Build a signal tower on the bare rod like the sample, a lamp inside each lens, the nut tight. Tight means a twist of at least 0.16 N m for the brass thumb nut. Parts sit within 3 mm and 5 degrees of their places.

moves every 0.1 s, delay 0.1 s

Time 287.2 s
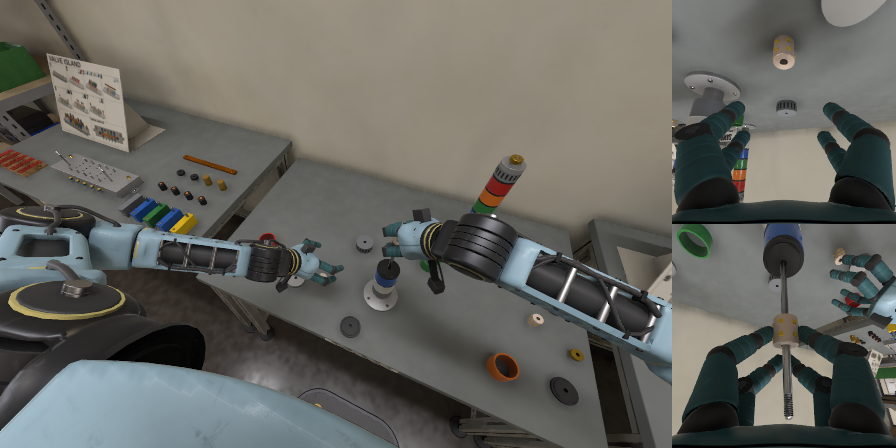C551 R531607329478575563405498470019t518484630i519520630m481505631r481495631e606573251 L491649339552573544435500576081t518548631i519452631m481452631r481548631e397572301

R501521499
R501521498
R501520499
R500521499
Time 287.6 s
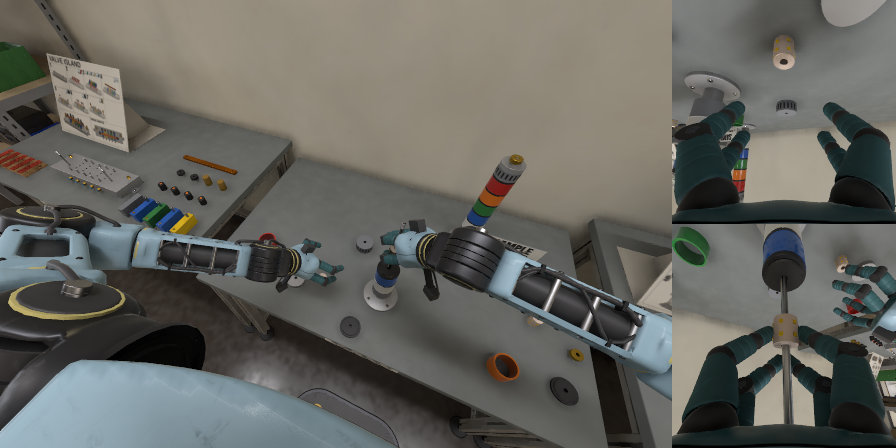C551 R532614329478575563405498470019t518484630i519520630m481505631r481495631e606576249 L491649339552573544435500576081t518548631i519452631m481452631r481548631e397572301

R500520499
R500520498
R500518497
R500517497
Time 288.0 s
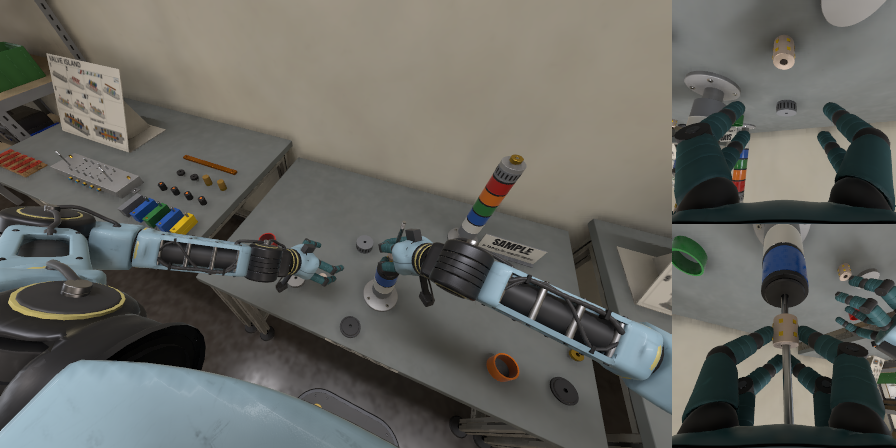C551 R531621329478574563405498470019t518484630i519520630m481505631r481495631e605579248 L491649339552573544435500576081t518548631i519452631m481452631r481548631e397572301

R501513498
R501509498
hold
hold
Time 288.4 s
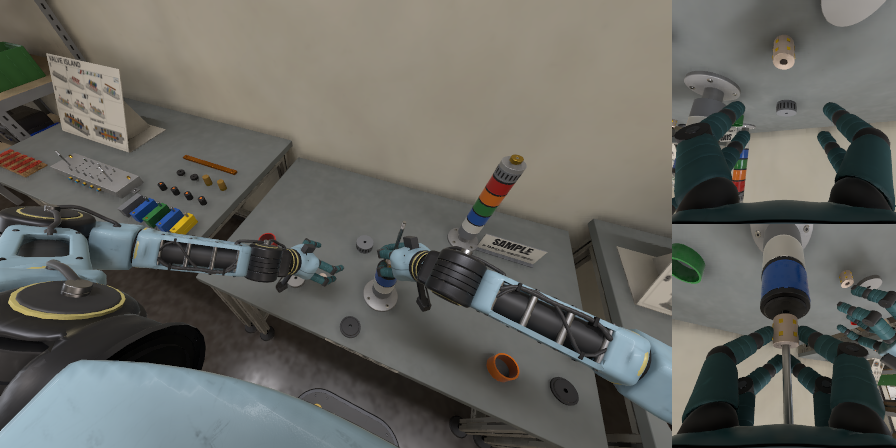C552 R530630326477574563405498469019t518484630i519520630m481505631r481495631e604585246 L490653337551573545434500575081t518548631i519452631m481452631r481548631e397576297

hold
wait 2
R501501499
R501502499
hold
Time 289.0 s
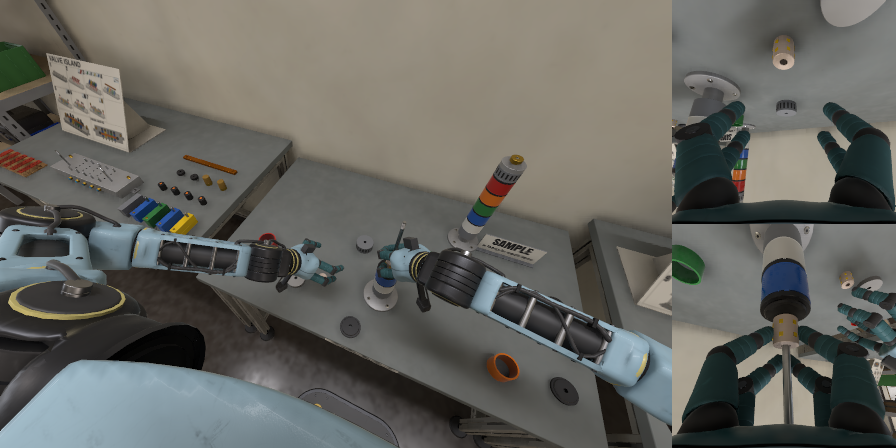C552 R531630326478575563405498469019t518484630i519520630m481505631r481495631e604585246 L490653336551573545434500575081t518548631i519452631m481452631r481548631e397576297

R501502498
R501502498
R501502498
R501502499
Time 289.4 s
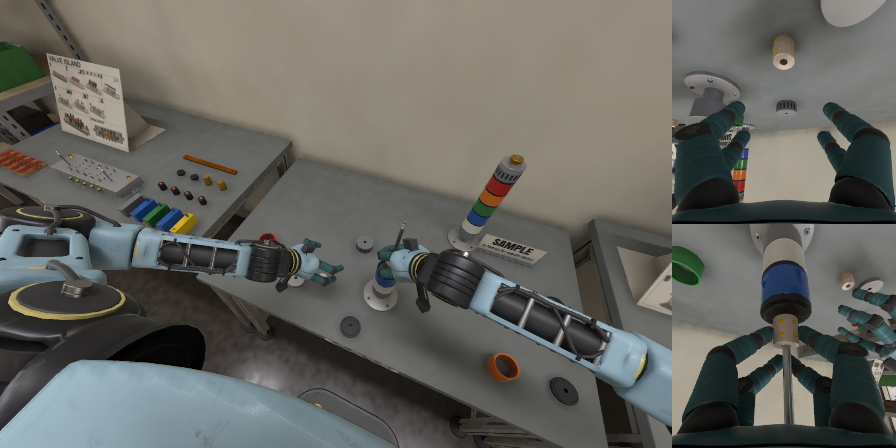C551 R532627329478574563405498470019t518484630i519520630m481505631r481495631e604581247 L491649339552573544435500576081t518548631i519452631m481452631r481548631e397572301

R500502499
R500502498
R500502498
R500503498
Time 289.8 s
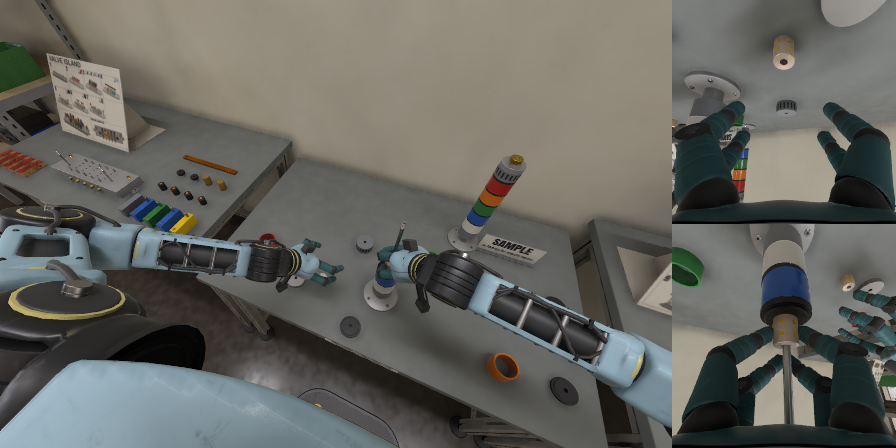C551 R532627329478574563405498470019t518484630i519520630m481505631r481495631e604581247 L492649339552573544435500576081t518548631i519452631m481452631r481548631e397572301

R500499499
Rt500511496i500480492
hold
hold
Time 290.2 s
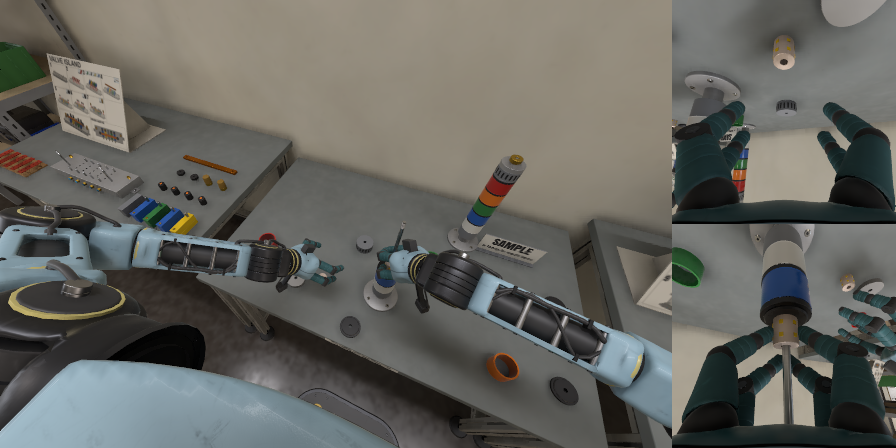C551 R532627329478575563405498470019t518484630i519520630m481505631r481495631e604581248 L492649340552573544435500576081t518548631i519452631m481452631r481548631e397572301

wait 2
Rt500509497i500483493m500483491r500517491
Rt500504499i500493498m500493497r500507497
Rt500499500i500501500m500501500r500499500
Rt500497500i500503500m500503500r500497500
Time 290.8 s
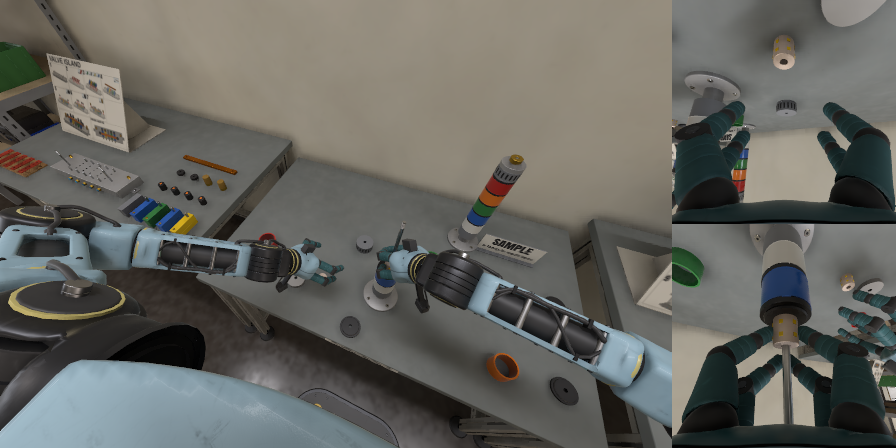C551 R531627329478575563405498470022t518483631i519521631m481507631r481493631e604581248 L491649339552573544435500576081t518548631i519452631m481452631r481548631e397572301

Rt500496500i500504500m500504500r500496500
Rt500485500i500514500m500521500r500479500
Rt500475501i500525501m500532500r500468500
Rt500472500i500528500m500536499r500464499
Rt500484500i500517500m500525499r500475499
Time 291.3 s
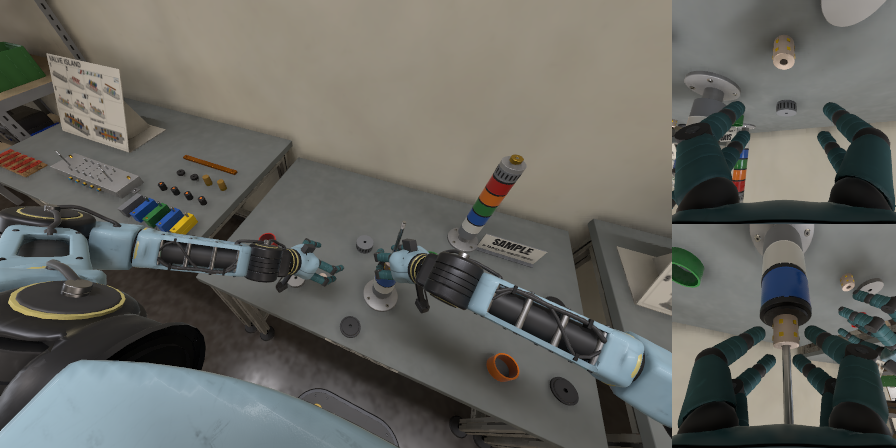C551 R531627329478575563405498470058t518463632i519538632m481529632r481471632e604581248 L492649339552573544435500576081t518548631i519452631m481452631r481548631e397572301

Ri500505499
hold
hold
hold
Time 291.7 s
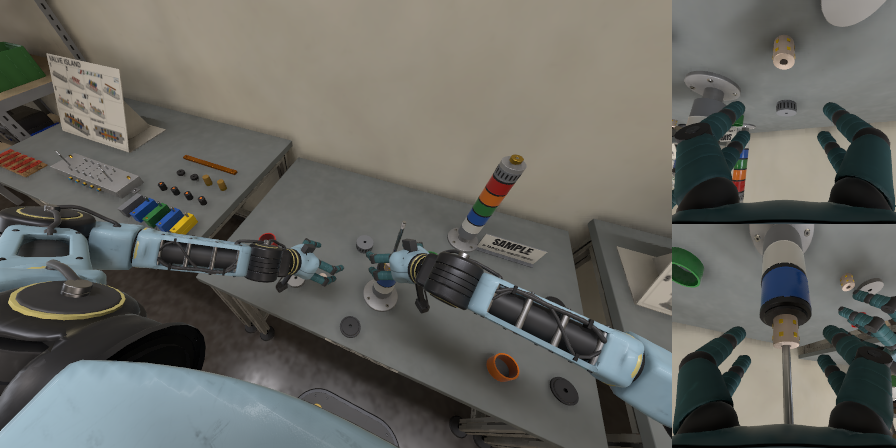C551 R531627329478575563405498470079t518453631i519548631m481548631r481452631e604581248 L492649339552573544435500576081t518548631i519452631m481452631r481548631e397572301

hold
R502500495
R503499491
R506498483
R509497475
R513496466
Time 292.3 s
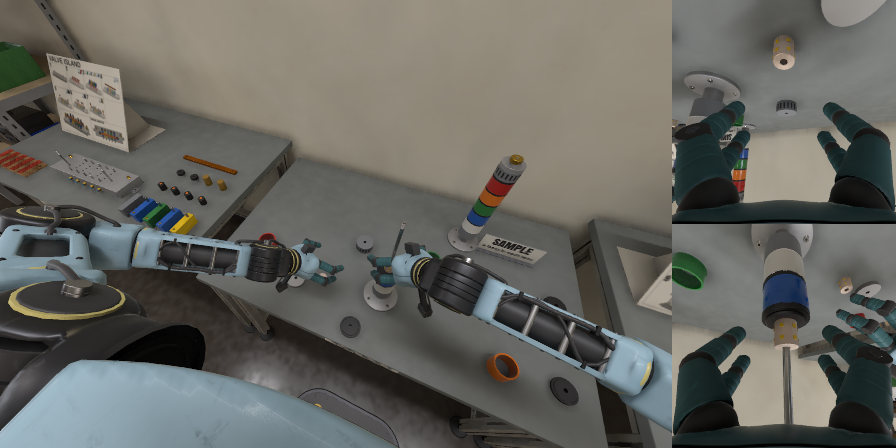C552 R532631322478574563405498469079t518453631i519548631m481548631r481452631e606585243 L490653337551573545434500575081t518548631i519452631m481452631r481548631e397576297

R517496461
R525499465500502500500
R532504475500505499500
R538509491500507499500
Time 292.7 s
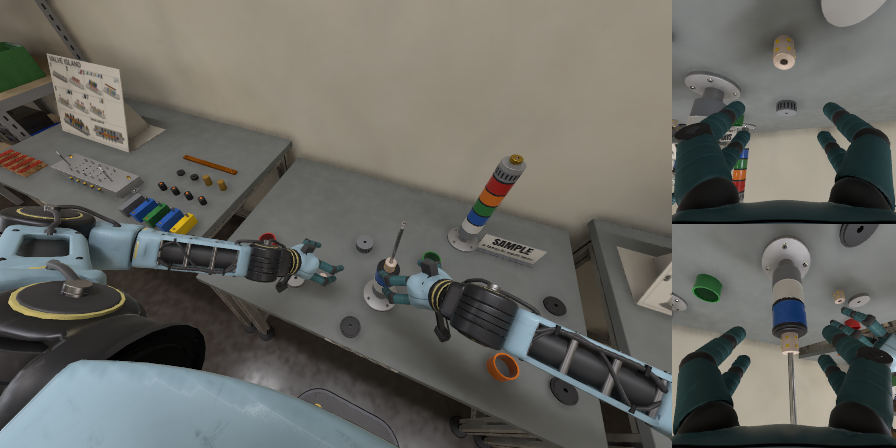C551 R540626314480574564404498472079t518453631i519548631m481548631r481452631e613579233 L491649339552573544435500576081t518548631i519452631m481452631r481548631e397572301

R541512504500507499500
R544513513500507500500
R544514516500507500500
R543516518500508500500
